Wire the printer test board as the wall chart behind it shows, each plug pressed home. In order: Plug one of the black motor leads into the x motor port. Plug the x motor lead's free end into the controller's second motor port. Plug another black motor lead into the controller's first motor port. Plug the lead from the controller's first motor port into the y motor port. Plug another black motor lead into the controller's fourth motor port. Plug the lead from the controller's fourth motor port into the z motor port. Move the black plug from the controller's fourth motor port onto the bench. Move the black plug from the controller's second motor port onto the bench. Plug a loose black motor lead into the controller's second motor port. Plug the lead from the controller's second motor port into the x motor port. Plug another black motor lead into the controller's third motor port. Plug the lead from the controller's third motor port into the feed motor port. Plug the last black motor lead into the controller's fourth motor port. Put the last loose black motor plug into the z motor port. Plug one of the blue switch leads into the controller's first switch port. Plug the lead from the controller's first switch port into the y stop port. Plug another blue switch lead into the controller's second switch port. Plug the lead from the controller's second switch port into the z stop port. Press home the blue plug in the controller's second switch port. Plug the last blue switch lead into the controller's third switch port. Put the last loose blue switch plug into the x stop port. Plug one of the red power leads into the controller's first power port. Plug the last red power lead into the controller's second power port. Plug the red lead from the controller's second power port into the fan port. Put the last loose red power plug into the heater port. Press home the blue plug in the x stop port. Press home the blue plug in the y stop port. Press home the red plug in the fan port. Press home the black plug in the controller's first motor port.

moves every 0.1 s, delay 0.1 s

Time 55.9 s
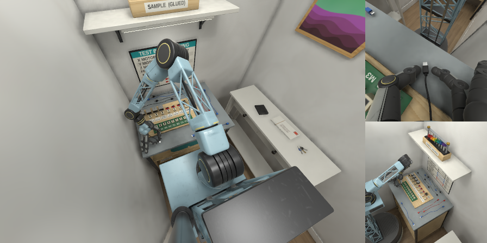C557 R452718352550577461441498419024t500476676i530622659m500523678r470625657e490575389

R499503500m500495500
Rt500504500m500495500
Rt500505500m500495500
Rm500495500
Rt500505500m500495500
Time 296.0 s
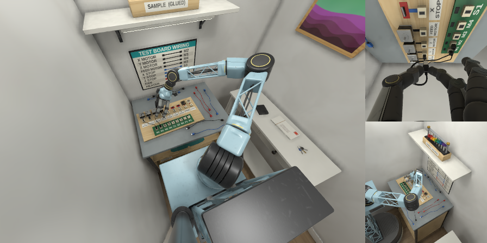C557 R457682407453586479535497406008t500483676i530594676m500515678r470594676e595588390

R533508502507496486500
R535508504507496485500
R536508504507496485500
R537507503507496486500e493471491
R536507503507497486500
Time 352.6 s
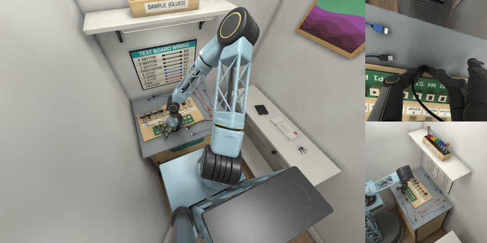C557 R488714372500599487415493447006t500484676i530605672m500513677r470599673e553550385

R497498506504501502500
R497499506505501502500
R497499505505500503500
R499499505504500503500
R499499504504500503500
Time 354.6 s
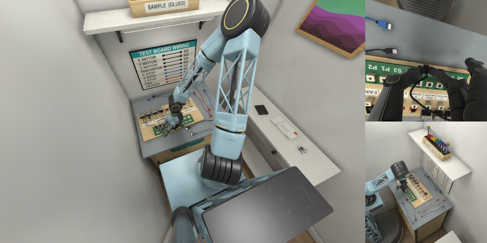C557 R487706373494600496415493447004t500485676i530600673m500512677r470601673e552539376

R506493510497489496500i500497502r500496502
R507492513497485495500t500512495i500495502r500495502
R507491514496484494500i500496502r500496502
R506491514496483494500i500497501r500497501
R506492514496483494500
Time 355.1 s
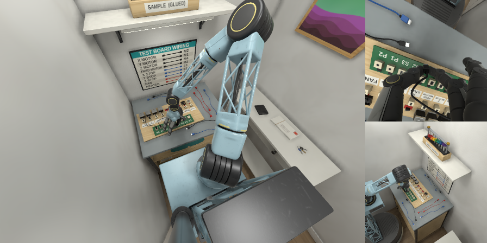C557 R490702379504599490430496429003t500485675i530596675m500511677r470596676e559543378

R507494513497483494500e505511507
R506495514497484494500
R506496515497484494500
R505497515497483494500
R504498515497483493500
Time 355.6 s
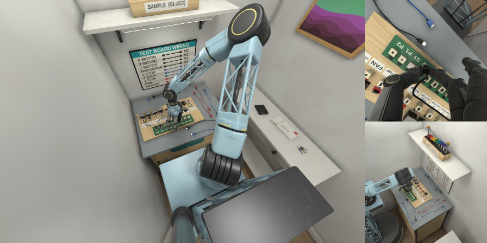C557 R494699387519597488457497410003t500485675i530595676m500511677r470595676e561548382

R504498515498483493500
R504498515499484492500
R505499515500484492500
R505499515500484492500e485505506
R504500515500483492500
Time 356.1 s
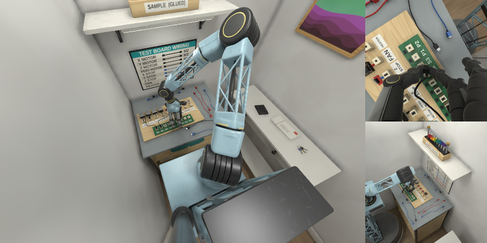C557 R497698394533594492482498402003t500485675i530595676m500511677r470595676e555551385

R504500515500483492500
R502500516500483492500
R501500517500484493500
R500500517500484493500e485506506
R500500518501483493500
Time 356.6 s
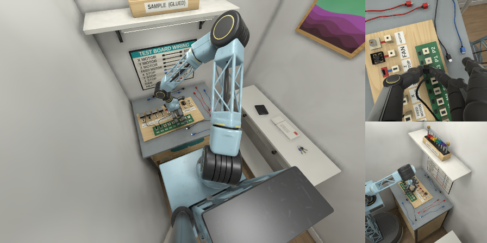C557 R498698404546589504514497401003t500485675i530595676m500511677r470595676e546554388

R499499521502483493500
R498499523502483493500
R495500525503483494500e486505503
R494502527503483494500
R490501528503483495500
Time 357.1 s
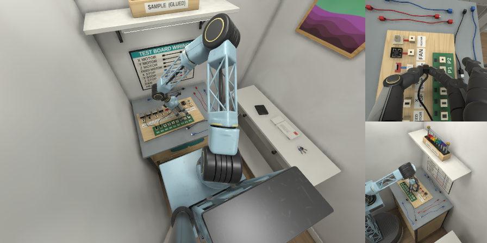C557 R497698415552583520541496409003t500485675i530595676m500511677r470595676e540555389

R484499528503483495500
R476499527502485497500e484507504
R469499526501487499500
R462498523501488501500
R458497519501489501500e481509503
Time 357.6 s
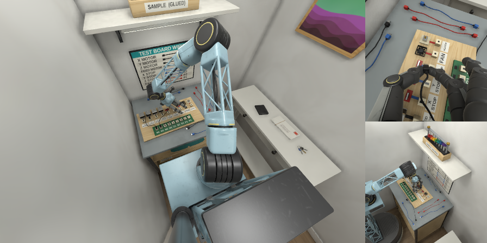C557 R486698430549580535563495423003t500485675i530595676m500511677r470595676e532559391

R455497514498492503500
R456499512495496506500
R455497507494498508500e492511506
R454497502494498508500
R455496497493500509500e494512506
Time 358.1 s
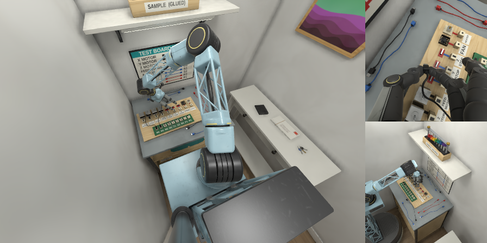C557 R460697435538586533571496430003t500485675i530595676m500511677r470595676e523566394

R457495495492502510500
R460493492490504512500
R462492489489506513500e505512506
R464492484489507513500
R465495479490507513500e507513507
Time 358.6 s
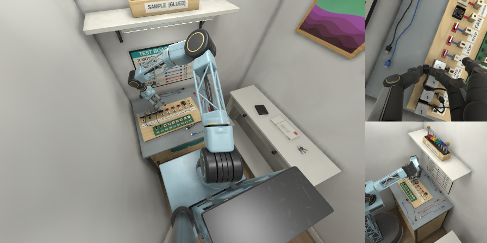C557 R439693430522596515566497425003t500485675i530595676m500511677r470595676e522571397

R466496475490508513500
R468497472491509513500
R470499469493509511500
R471500467495509508500e496506502
R476502468496508505500
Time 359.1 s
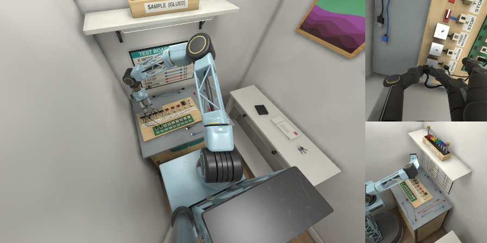C557 R423693416506600501556498417003t500485675i530595676m500511677r470595676e523575398

R483504472497507504500
R489503478498505503500
R492501484499504502500
hold
hold
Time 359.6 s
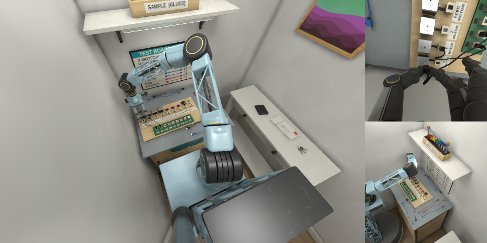C557 R416694405500600498547498412003t500485675i530595676m500512678r470595676e520575398

R501500500499500500500
hold
hold
R500501496499501500500
R501503491499502500500
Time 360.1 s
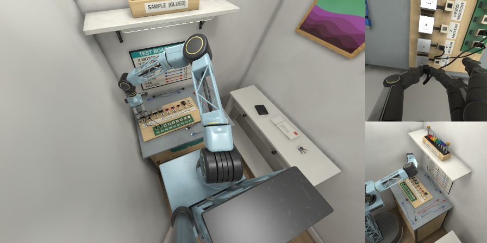C557 R416694404500600497547497412003t500485675i530595676m500512678r470595676e520575398

R502508486498503500500
R503512483497504500500
R504516482497504500500e502509504
R504517484497504501500
R504517488
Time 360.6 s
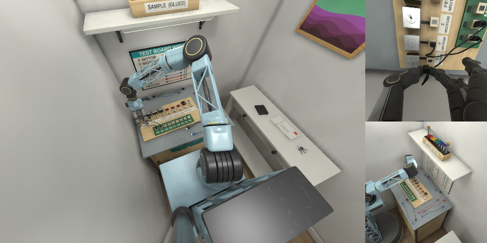C557 R417701396500600492541493409003t500485675i530595676m500512678r470595676e520578399

R503515491499501500500
R502511494
R501507496
hold
hold
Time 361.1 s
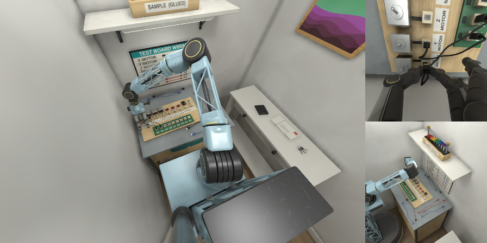C557 R418706393500600491540492409003t500485675i530595676m500512678r470595676e519580400

R500500500
hold
hold
R500501500501500501500
R499502500
R499502500501500501500
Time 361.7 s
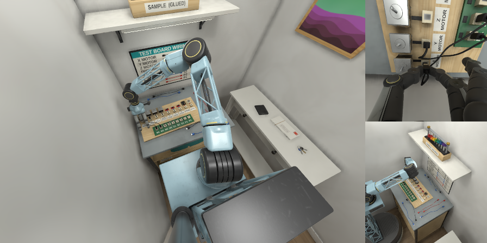C557 R418706393499600492540493409003t500485675i530595676m500512678r470595676e519580400

R499502500
hold
hold
R500500500
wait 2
R500500500500499500500
R501501500
hold
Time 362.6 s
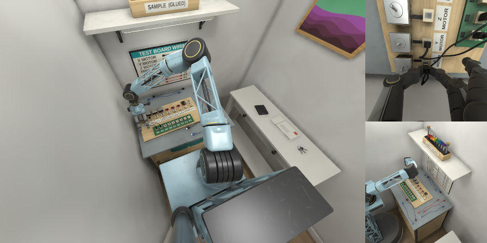C557 R418707393498600493541494409003t500485675i530595676m500512678r470595676e519580400

R500501500
R500502500
R500503500
R500504499
R499504499
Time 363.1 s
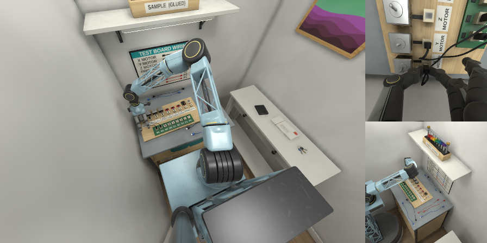C557 R418708393499600492541494409003t500485675i530595676m500512678r470595676e519581400

R499504500
R500503500
R500502500
R500502500
hold
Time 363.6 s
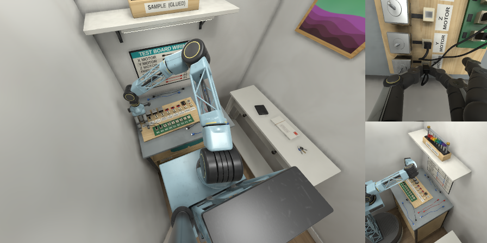C557 R418709393499600492541494409004t500485675i530595676m500512678r470595676e518581400

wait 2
R501503500
hold
R501504501
R500504501
Rt500512495m500481491
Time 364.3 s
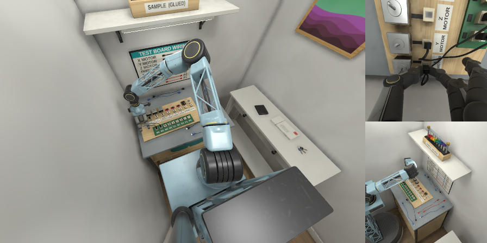C557 R418709393498600492541494409004t500485675i530595676m500512678r470595676e518581400

R500502501t500507497i500508497m500487494r500507497
R500501501t500498499i500520489m500499498r500520489
R501499501t500492500i500522487m500507500r500523486
R502497501t500492501i500518488m500508501r500519487
R503496501t500493501i500512490m500508501r500512490
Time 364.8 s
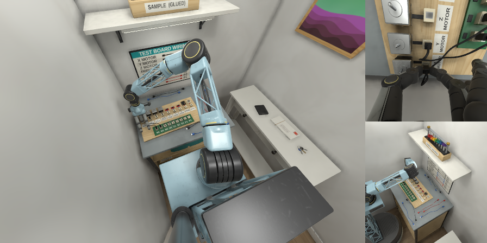C557 R418708393499600492541494409015t500480675i530618663m500518677r470618662e519581400

R503496500t500497501m500504501
R502498500i500505496m500501500
R501499500
Ri500504496
Ri500501499
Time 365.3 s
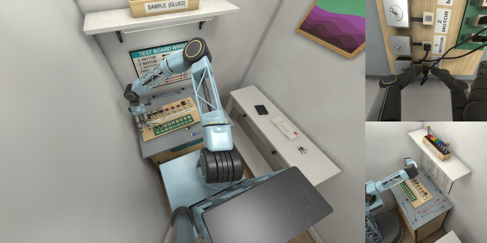C557 R419708393498600493541494409021t500477676i530624657m500521678r470624657e520580400

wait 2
Rt500502500m500499500
R501499500t500505498i500497502m500493498r500499502
Rt500503500i500500499m500497500r500501500
Rt500505500i500501499m500496501
Rm500497501
Rt500501500m500496500
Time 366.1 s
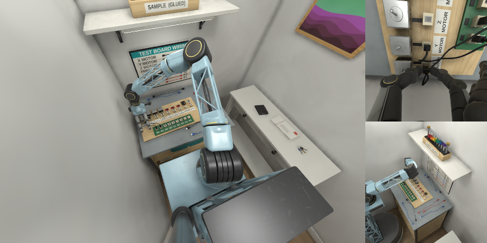C557 R419707393498600493541494409014t500480676i530624657m500518678r470625656e520580400

Rt500503498i500499501m500493497r500499501
Rt500510496i500494505m500484493r500496504
Rt500516493i500493506m500476488r500492507
R500500500t500517493i500492506m500476489r500491507
Ri500492506r500492507
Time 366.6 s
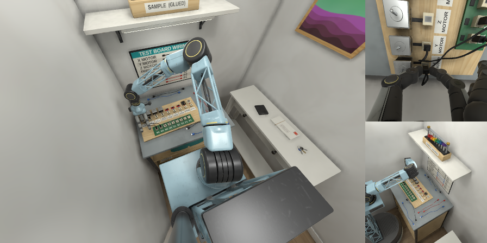C557 R419707393499600493541494409009t500482675i530619661m500515677r470620661e520580400

Ri500492506r500492506
Rt500519492i500492505m500472486r500492505
R500501500t500522490i500492505m500467483r500492505
R500502500t500523489i500492505m500466482r500493504e501506502
R500503500i500492505r500492504
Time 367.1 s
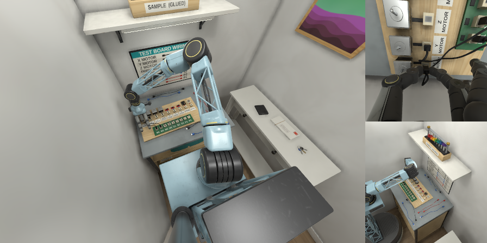C557 R419708394498600493541494409008t500483675i530607670m500515677r470607670e520580400

R501505500i500492504r500493504
R501506500i500493504r500494503
R500506500i500494503r500495502
R500507500
R500508500r500497501
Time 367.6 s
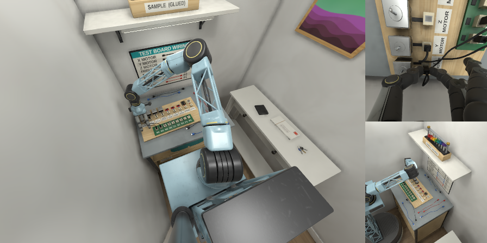C557 R419708394498600493541494409008t500484675i530597676m500515677r470598675e520581401

hold
hold
R500502500
R500500500
R500498500
R500497500
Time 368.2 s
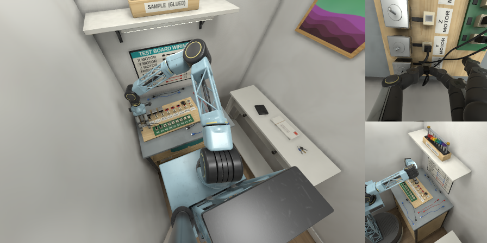C557 R419709394498600492541494409008t500484675i530595676m500515677r470595676e520581401

R500497500
hold
hold
hold
R500497500
R500495500
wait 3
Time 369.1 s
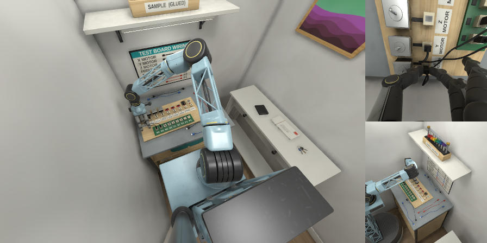C557 R419708394499600492541494409008t500483675i530595676m500515677r470595676e520581400

hold
R501498501
R501499501
R501501501
R500502501
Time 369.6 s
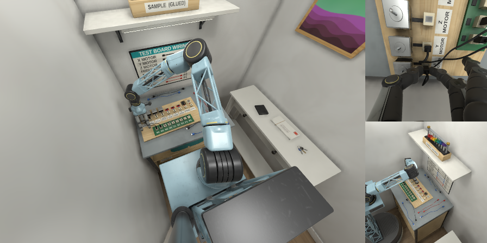C557 R419708394498600492541494409008t500483675i530595676m500515677r470595676e520581400

R501504500
R501505500
R501505500
hold
hold
R501504500
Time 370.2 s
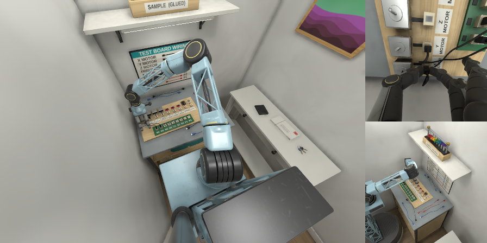C557 R419709394498600492541494409008t500484675i530595676m500515677r470595676e520581401

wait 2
R501502501
R501500501
R501498501
R501497501
R500497501
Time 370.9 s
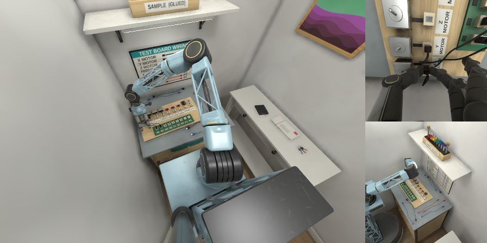C557 R419709394498600492541494409008t500484675i530595676m500515677r470595676e521581400

hold
hold
hold
R501497501500500500500t500511495m500481492
Rt500501500m500499500
